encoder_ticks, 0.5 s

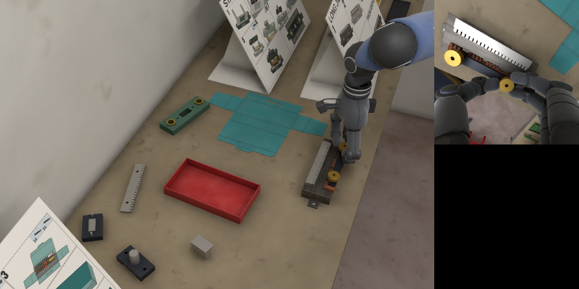R joints 148 46 -112 127 -84 44 -148, 527 -231 46, 0 1 -100, 70 -71 -1, 16, tips 0 -23 159, 15 16 160, -15 15 160. Torso joints 237. Base. Camera 86 670 987, 50 -52 -69, -73 -69 -1
3728,2567,772,3498,1097,2544,361,16,0,-23,159,15,16,160,-15,15,160,237,0,0,2048

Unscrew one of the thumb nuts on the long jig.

3728,2567,772,3498,1097,2544,361,25,0,-28,159,15,21,161,-15,20,160,237,0,0,2048
